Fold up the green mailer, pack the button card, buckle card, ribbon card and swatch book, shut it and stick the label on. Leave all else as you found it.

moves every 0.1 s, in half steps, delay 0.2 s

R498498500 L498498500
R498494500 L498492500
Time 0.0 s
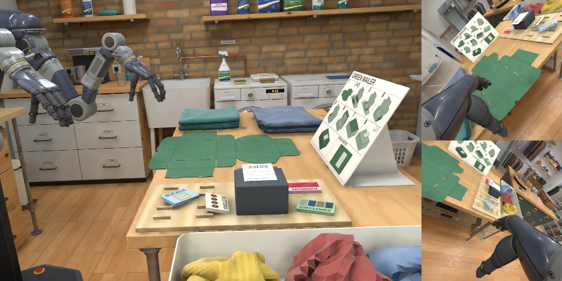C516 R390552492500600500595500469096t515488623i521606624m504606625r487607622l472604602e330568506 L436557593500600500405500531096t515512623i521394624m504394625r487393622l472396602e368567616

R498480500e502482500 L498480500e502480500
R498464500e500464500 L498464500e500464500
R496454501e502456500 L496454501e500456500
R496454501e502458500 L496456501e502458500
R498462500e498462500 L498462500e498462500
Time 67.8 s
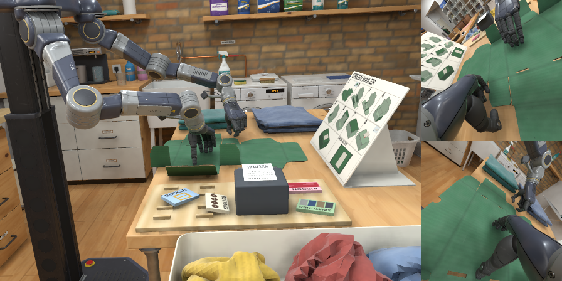C516 R484603559503600504524495597096t515486622i521605624m505605626r488607622l472604602e412545497 L517605615501600495469505595025t516481606i517425607m507457575r490460566l479461560e441534661

hold
Rt501508502 L500502492
L498502482
Rt501509503 L500502478
Rt502510503 L500502480
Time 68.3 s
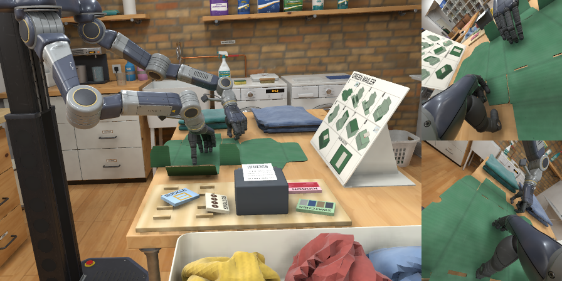C516 R484603558502600504523496597096t515486622i521605624m504606626r488607622l472604602e412545497 L517608615501600495469505595024t516481606i517425607m507457575r490460566l479461560e441535659

Li499500501
Rm497503500 L500502490
Rt501510502 Lt502498499
Rt501509502 Lt502497499
hold
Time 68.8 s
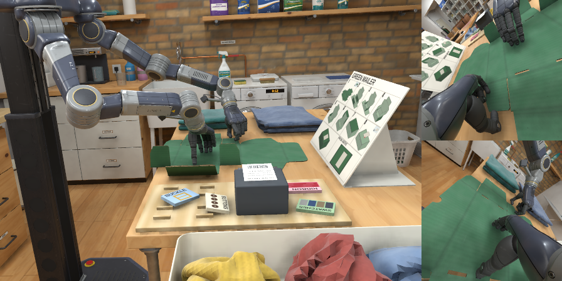C516 R484603558502600504523496597096t515486622i521605624m504606625r488607622l472604602e412545497 L517608612501600496469504595026t515483607i516426608m507457575r490460566l479461560e442535658

Rt501508502 Li500499500
Rt501507502 Lt503496498
Rt501506501m497503501
Lt503495498
Rt501506501
Lt504495498
Lt504495497
L500502490
L498498490t504495497
L498492488t502497498e500496510
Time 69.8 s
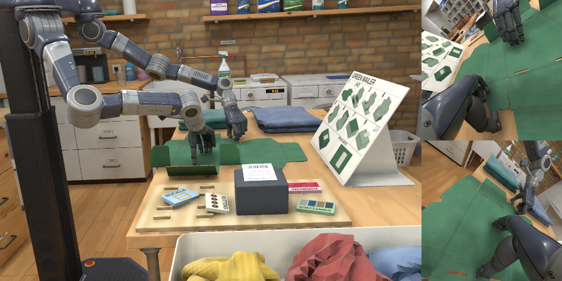C516 R484603558502600503523497597096t515486622i521605624m504607625r488607622l472604602e412545497 L517608612501600496469505595026t516482607i516425607m507457575r490460566l479461560e442535658

L499484486t500497499i500503500m500500499r500500499l500500499
R496526501 L499478484t501500500i500501500m499500500
Rm497503501 L498476482
L500474482t502498499i500499500l501500500
L500472480t502497498r500500501
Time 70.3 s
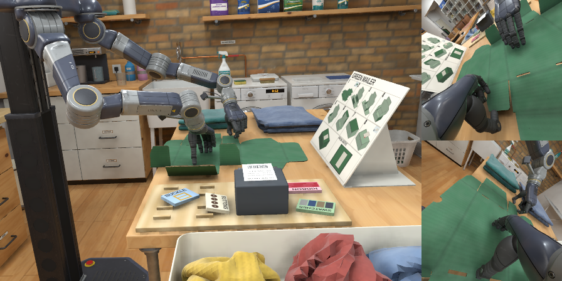C516 R484603558502600503523496597096t515486622i521605624m504607625r488607622l472604602e412545497 L517604612501600496469504595026t515482607i516426607m506457574r490460566l478461559e441534661

Rt501506502 L497472476m501500500
L497476474t502496497
L497480472496500501500t503496498
Rt501506501m498503501 L497486474489500498500
L497492476480500494500t503497499
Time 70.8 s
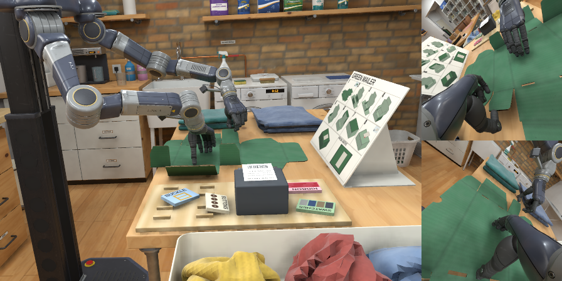C516 R484603559502600504523496597096t515486622i521605624m504606625r488607622l472604602e412545497 L517596608501600495469505595025t516482606i516426607m506457574r490460566l479461559e442532663

Rt502506501 L497496476476500492500
L496500478474500493500
L497500472472500493500
L495500464472500491500t501501501
L494506460478500492500t501502501
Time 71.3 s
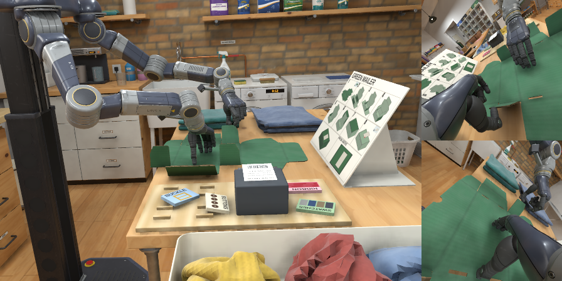C516 R484603558502600503523496597096t514487622i521605624m504607626r488607622l472604602e412545497 L517591603507597476470525592021t518478604i516426607m507457574r490460566l479461559e438536665

L496516460487500496500t500504502e493512487
Rm499502500 L495524456498500500500t499506503e504504481
Rm499501500 L499520453504498501500t498505502
Rt502505501 L499514462511498504500t499503501
L498514472517500505500t498501501
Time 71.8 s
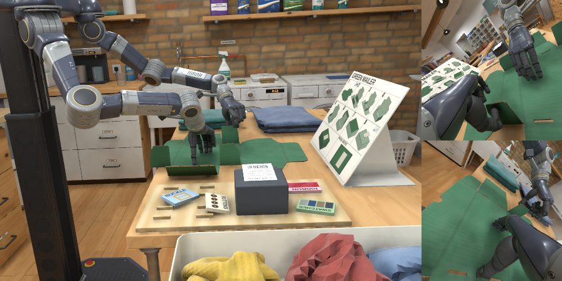C516 R484603558502600503523496597096t515487622i521605624m504607625r488607622l472604602e412545497 L516592591511593465471536589025t518481606i516426607m507457574r490460566l479461559e436540662

L500514478519500504500
L499518476520500506500t500499500
Rm498500501 L498528472524500509500
L500538467528500509500
L500538471519500504500t502500499
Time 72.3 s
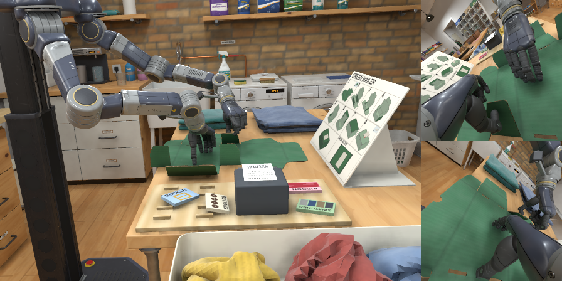C516 R484603558502600503523497597096t515487622i521605624m504607625r488607622l472604602e412545497 L515597584505598482469519593026t516482607i516426607m507457574r490460566l479461559e441537655

Rm497500501 L498532482
L498528492
Rt501505501 L499522496500500500500t501499500
Rm498499502
L500506500
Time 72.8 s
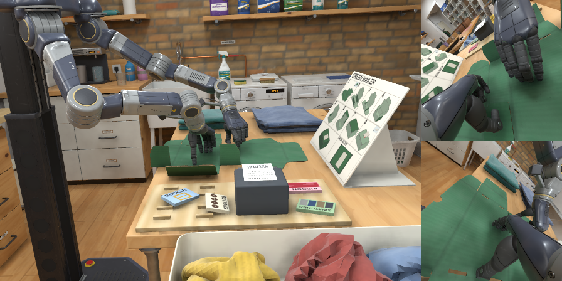C516 R484603558502600503523497597096t515487622i521605624m504607625r488607622l472604602e412545497 L515605579502600493469507595025t518482606i516426607m507457574r490460566l479461559e444533643

L501490504t501500500
R498528502 L502470512498500500500
L503458526485500497500e491506559
L501458535476500492500
R496526501m497499501 L501476524483500495500t499500500
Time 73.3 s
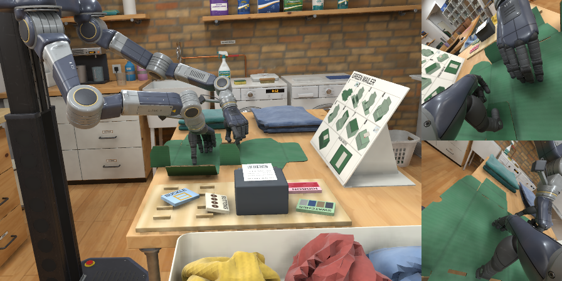C516 R484603558502600503523496597096t516487622i521605624m504607625r488607622l472604602e412545497 L515601580502600492469508595024t519481606i516426607m507457574r490460566l479461559e445533646

L502492508t498500500
hold
Rm498498501 L502502500500500500500
Lt499500501
hold
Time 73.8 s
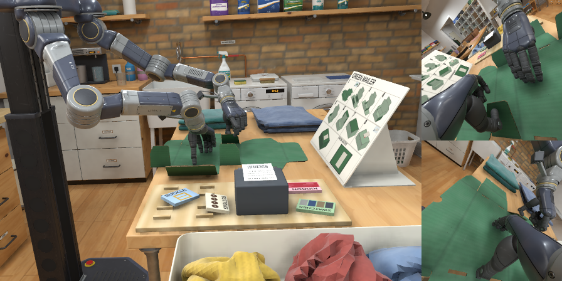C516 R484603558502600503523496597096t515487622i521605624m504607625r488607622l472604602e412545497 L515596584505598482469519593024t517481606i516426607m507457574r490460566l479461559e442536655

L500500502
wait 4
Rt500505501m498497502
Lt500500499
hold
hold
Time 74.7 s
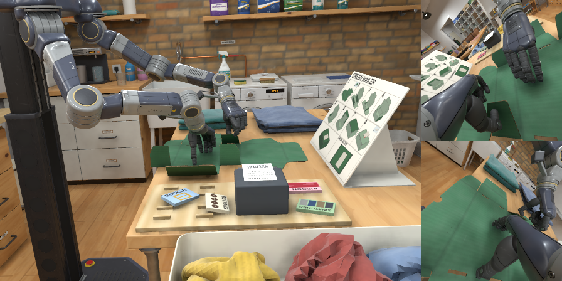C516 R484603558502600503523497597096t515487622i521605624m504607625r488607622l472604602e412545497 L515596584505598482469519593024t516481607i516426607m507457574r490460566l479461559e442536655

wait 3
Lt500500501
hold
Rm498496502 Lt501500500
Lt501500500
Lt500500499
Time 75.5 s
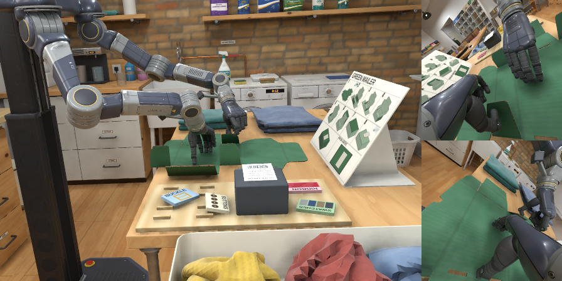C516 R484603558502600503523496597096t515487622i521605624m504607625r488607622l472604602e412545497 L515596584505598482469519593025t516481606i516426607m507457574r490460566l479461559e442536655

Lt500500501
Lt499500500
Lt501500500
L501470506496500499500t499500500
L501428516491500498500
L490426541493500497500
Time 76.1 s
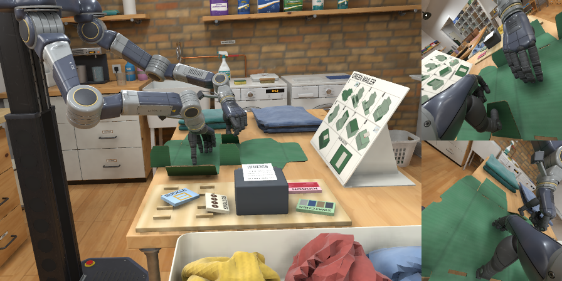C516 R484603558502600503523496597096t515486622i521605624m504607625r488607622l472605602e412545497 L515595584505598482470519593025t517481606i516426607m507457574r490460566l479461559e442536655

L473456569500500500500e474500573
L462486585505502503500t501500500e465504572
L461502589509502504500e460508565
Rm498496501 L459508590511500506500e459508559
Rt500506501 L459508590511500506500e456506554
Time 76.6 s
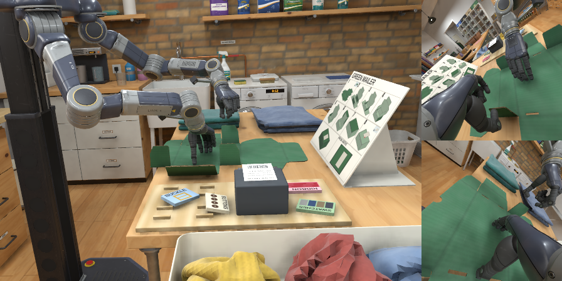C516 R484603558502600503523496597096t515486622i521605624m504607625r488607622l472604602e412545497 L509582600506598481470520593024t516481606i516426607m507457574r490460566l479461559e436536672

L459510590511500504500e455504550
L461510589511502504500e456502545
Rm498495502 L462514587509502506500e457502539
L463526583509500506500e457504531
L473552560509500502500e464514513
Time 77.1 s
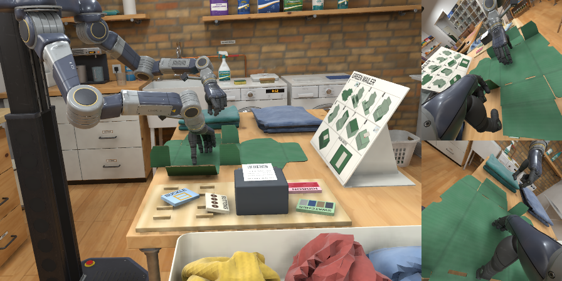C516 R484603558502600503523497597096t515486622i521605624m504607625r488607622l472604602e412545497 L497584626503600491469510595024t517481606i516426607m507457574r490460566l479461559e422538687

L485580529e478524492
Rm499495502 L496584511502500502500
R498526500 L499570504
L500546502
L502524500
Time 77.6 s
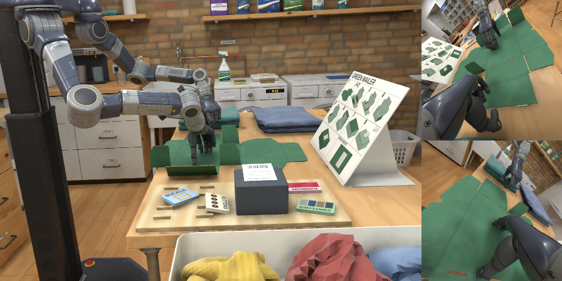C516 R484603558502600503523497597096t515486621i521605624m504607625r488607622l472604602e412545497 L492602637501600495469505595024t517481606i516426607m507457574r490460566l479461559e414542688

L502510498
hold
Rm498495503 L501502496
L500500488
L500500482
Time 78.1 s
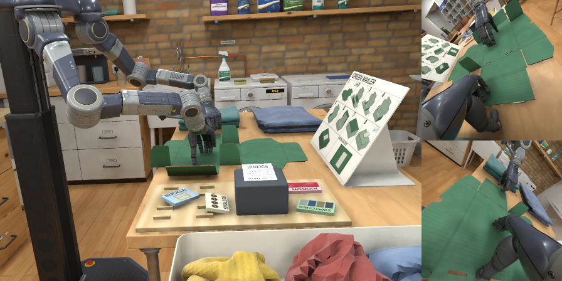C516 R484603558502600503523496597096t515486621i521605624m504607625r488607622l472605602e412545497 L492607637501600495469505595024t517481606i516426607m507457574r490460566l479461559e414544686

L500502482
L500502488
hold
L502498500
L502492500
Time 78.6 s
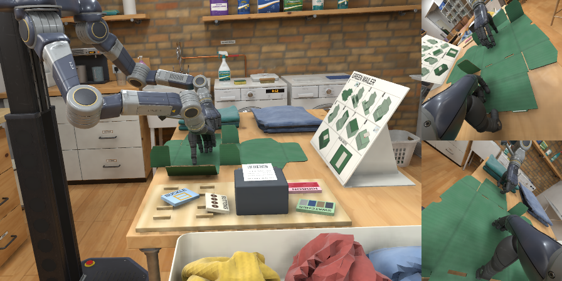C516 R484603558502600504523496597096t515486621i521605624m504606626r488607622l472604602e412545497 L492607633501600495469505595024t517481606i516426607m507457574r490460566l479461559e415545685

Rt499506501m498495501 L502486500
L502482500
L501478496e504490511
L500474492
Rm498496502 L500472490
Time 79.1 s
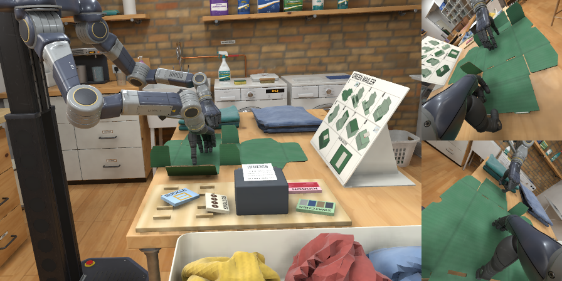C516 R484603558502600503523496597096t515486621i521605624m504606625r488607622l472604602e412545497 L492603633501600495469505595024t517481606i516426607m507457574r490460566l479461559e415544686

L501472485
L501474484
L500478482
L500482480494500499500
L499488476487500496500
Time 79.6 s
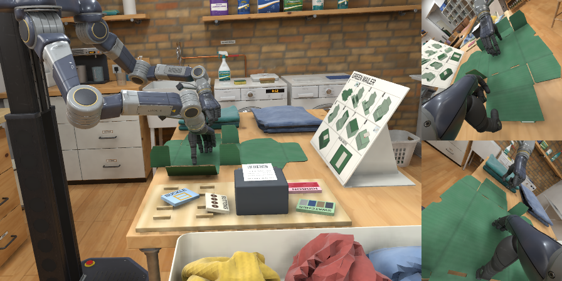C516 R484603558502600503523496597096t515486621i521605624m504606625r488607622l472604602e412545497 L492595629501600496469505595024t517481606i516426607m507457574r490460566l479461559e416542688

L499488474478500494500
L498484472472500491500
L498486470469500490500
L498492468472500491500e476526482
L498500468480500494500e487518484
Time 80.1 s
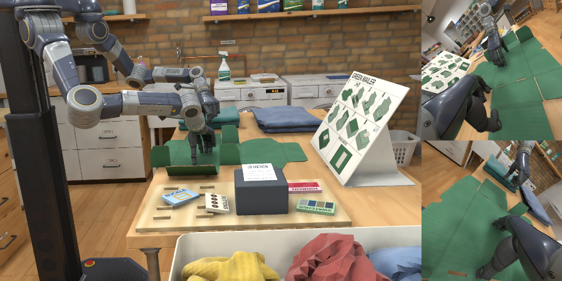C516 R484603558502600503523496597096t515486621i521605624m504606625r488607622l472605602e412545497 L491591621507597477470524592024t517481606i516426607m507457574r490460566l479461559e413546686

L497508466491500498500e497512486
L499508476
Rm499496502
L502494510
L503482524
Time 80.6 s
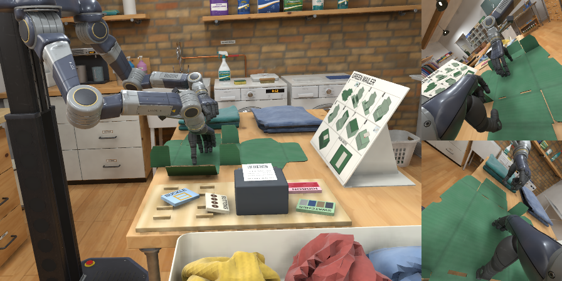C516 R484603558502600503523496597096t515486621i521605624m504606625r488607622l472604602e412545497 L491591613511593466471536589024t517481606i516426607m507457574r490460566l479461559e410551682

L505482524
hold
hold
hold
hold
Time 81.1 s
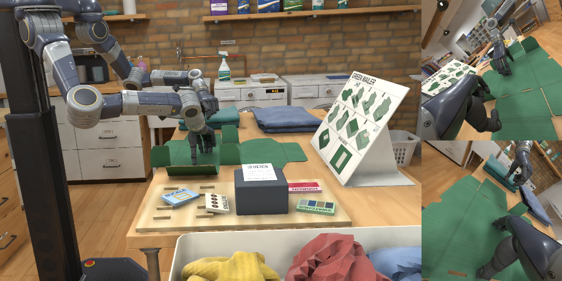C516 R484603558502600503524496597096t515486621i521605624m504606625r488607622l472604602e412545497 L491588617510593466471536589024t517481606i516426607m507457574r490460566l479461559e409550683

hold
L502502500
L504504499
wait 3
Rm498496503
hold
hold
Rm498496502
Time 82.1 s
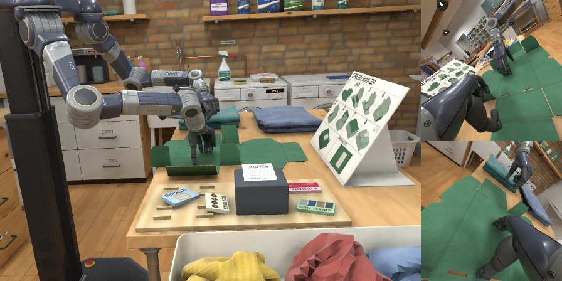C516 R484603558502600503523496597096t515486621i521605624m504606625r488607622l472604602e412545497 L492588617510593466471536589024t517481606i516426607m507457574r490460566l479461559e410550683

hold
Rm498496501
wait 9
Rm498496501
hold
hold
hold
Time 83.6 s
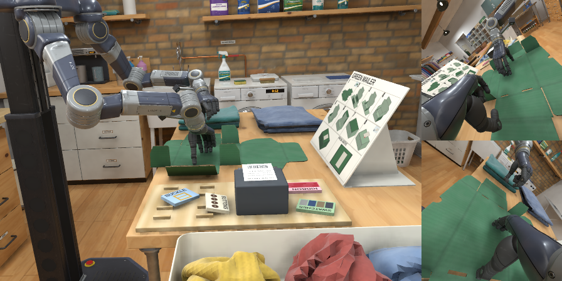C516 R484603558502600503523496597096t515486621i521605624m504606625r488607622l472604602e412545497 L491588617510593466471536589024t517481606i516426607m507457574r490460566l479461559e410550683

hold
L501516526511500504500
L502532553524500508500
Rm499496502 L504536560528500509500
L505536558526500509500e518472521
L507542554526500509500
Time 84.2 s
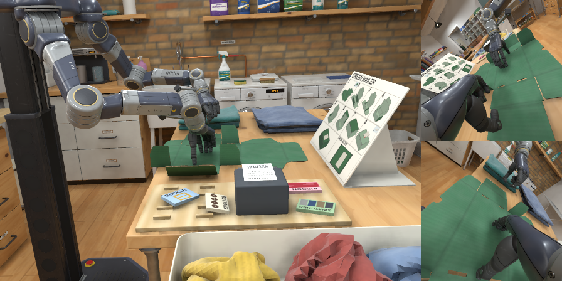C516 R484603558502600503523497597096t515486621i521605624m504606625r488607622l472604602e412545497 L492593625507597477470524592024t517481606i516426607m507457574r490460566l479461559e410548685

L505548546522500508500
L503546526513500504500
Rm498496503 L500540510
L500528502
L502516500
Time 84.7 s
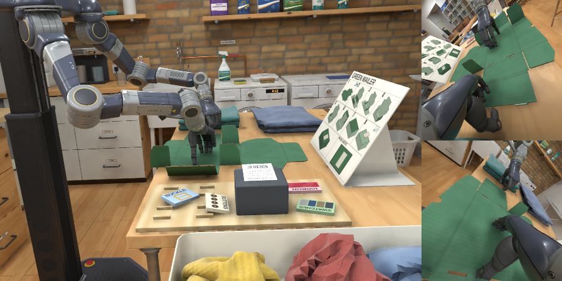C516 R484603558502600503524496597096t515486621i521605624m504607625r488607622l472604602e412545497 L492605637501600495469505595024t517481606i516426607m507457574r490460566l479461559e414544687

L502508500
hold
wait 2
Rm499496501 L500502492
L498502482
L498502478
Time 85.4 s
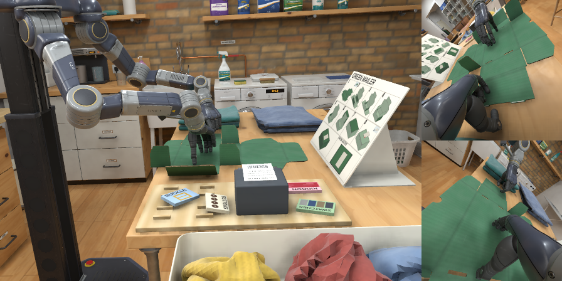C516 R484603558502600504523496597096t515486621i521605624m504606626r488607622l472604602e412545497 L492608637501600495469505595024t517481606i516426607m507457574r490460566l479461559e414545686

L500502480i500499501
hold
Rm498496502 L500504492
L500504492i499499501
Lt500498499
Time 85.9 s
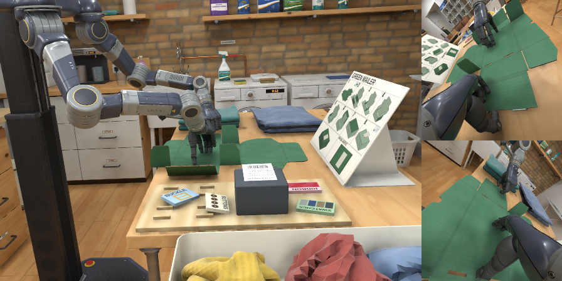C516 R484603558502600503523496597096t515486621i521605624m504606625r488607622l472604602e412545497 L492608634501600495469505595026t516482607i517426607m507457574r490460566l479461559e415545685

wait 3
Lt501497499
Lt501497498
Li499498501
Lt502496498
Lt501496498
Rt500506501m499497502 L502504489
L502500489t502496498
L502492487
L502484487t503496497
L501478485e506488509
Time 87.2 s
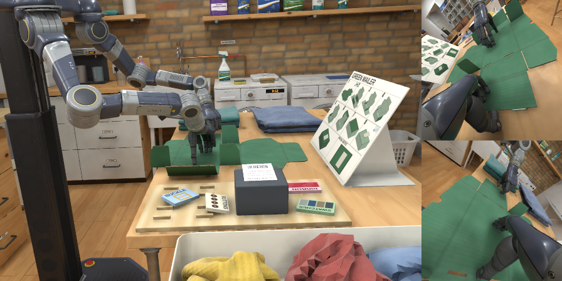C516 R484603558502600503523496597096t515486621i521605624m504606625r488607622l472604602e412545497 L492608634501600495469505595026t516482607i516425608m507457574r490460566l479461559e415545685

L500474482t501495497i500501499
L500472478
L499472474
L498474470t501496497
L500476467t502496497
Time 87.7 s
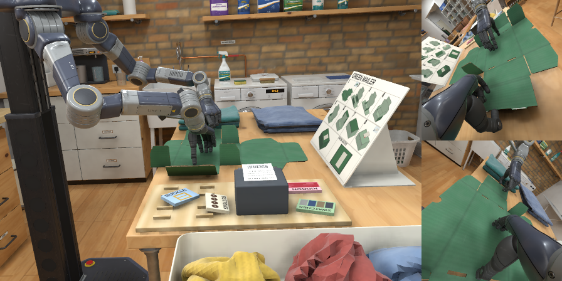C516 R484603559502600503523496597096t515486621i521605624m504606625r488607622l472605602e412545497 L492602633501600495469505595025t517481606i516425608m507457574r490460566l479461559e415543687

L499480464496500501500
L499488462489500498500t502497498
L499494462481500496500
R496528501m499498501 L498496460474500493500t501499500
L498498458472500491500t501501501
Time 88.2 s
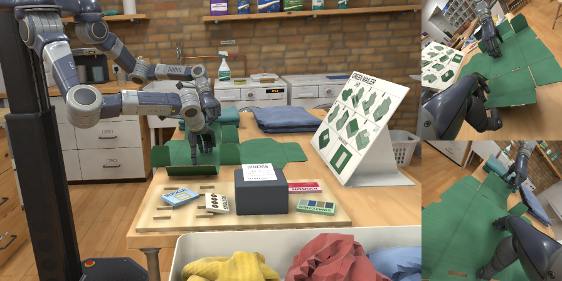C516 R484603558502600503524496597096t515486621i521605624m504606625r488607622l472605602e412545497 L492594628502600492469508595022t519478604i516425608m507457574r490460566l479461559e416542687

L498504458469500490500t501503502
R498528498 L498510460474498493500t500504502
L499518462485498497500t500506503e490518482
Rm499497502 L500522469t500508503
Rt501506501 L501508484t500504501
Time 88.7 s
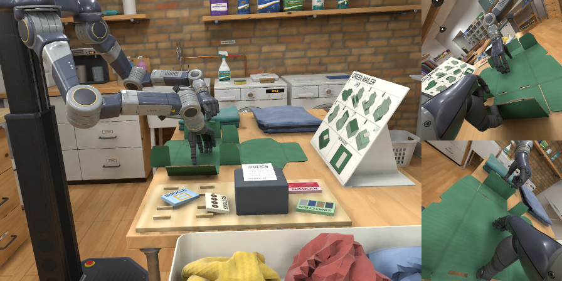C516 R484603558502600503524497597096t514486621i521605624m504607625r488607622l472605602e412545497 L491590617510594468471533590018t520474603i516425608m507457574r490460566l479461559e410550682

L500498500
L502484518
L505480524
L503488514500500500500
Lt500499500
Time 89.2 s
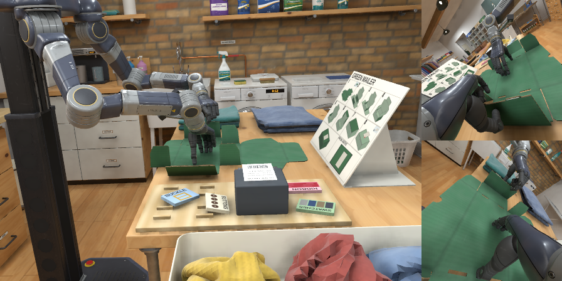C516 R484603558502600503524497597096t515487621i521605624m504607625r488607622l472604602e412545497 L491591615510593466471536589027t519483606i516425608m507457574r490460566l479461559e409550682

Rm499496502
L502502500
Lt500499499
Lt500498499
hold
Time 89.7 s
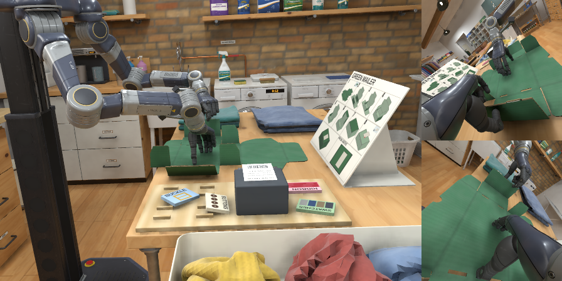C516 R484603558502600503523497597096t515487621i521605624m504607625r488607622l472604602e412545497 L491589616511593466471536589027t520482607i516425608m507457574r490460566l479461559e409550683

hold
hold
Rm498495502
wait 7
Rt501505501
Rm499495503
hold
hold
Rm499495502
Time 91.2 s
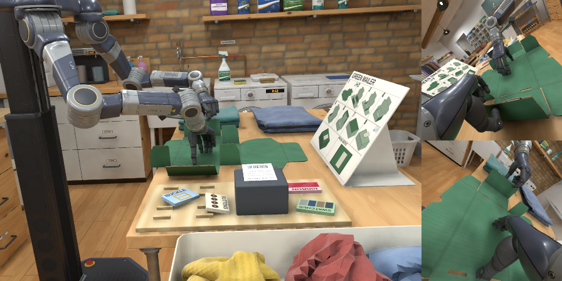C516 R484603558502600503523496597096t515486621i521605624m504607625r488607622l472604602e412545497 L491589617511593466471536589025t520481606i516425608m507457574r490460566l479461559e409550683

hold
L496492501502500502500
L481466508511500504500
L460454514520500506500
Rm498495501 L433486509524500508500e466490533
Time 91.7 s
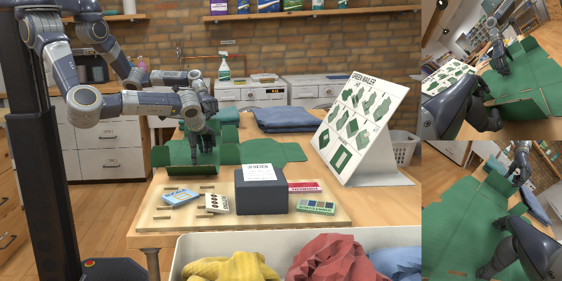C516 R484603558502600504523496597096t515486621i521605624m504606626r488607622l472604602e412545497 L490588617510594468471534589025t519481606i516425608m507457574r490460566l479461559e409550683

L413520503524500508500t498500501e450502524
R496528501 L408534500524502508500t497500501e446510515
L416546498522502508500e450512506
L440568498516500507500e456516494
L465580497509500504500
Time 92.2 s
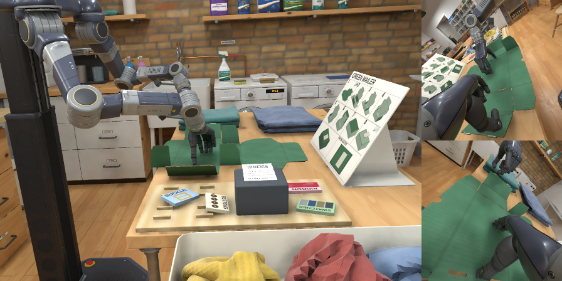C516 R484603558502600503523496597096t515486621i521605624m504606625r488607622l472604602e412545497 L469589619504599489470511595025t517481607i516425608m507457574r490460566l479461559e398549690

L485574499
Rt501506502 L498556500
L500534500
L502518500
hold
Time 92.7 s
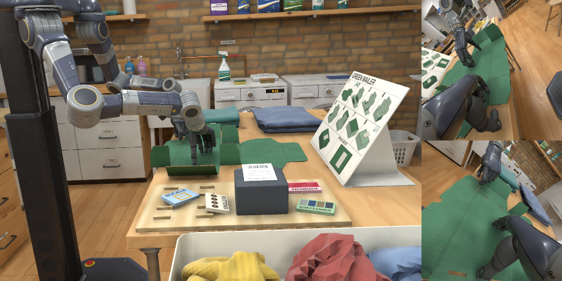C516 R484603559502600503523496597096t515486621i521605624m504606625r488607622l472604602e412545497 L461607619501600495469505595025t517481607i516425608m507457574r490460566l479461559e390553687

L502504498
Rm499497502 L500504490
Rt501506501 L498502482i500500501
L498502478
Rt501507501 L500504480
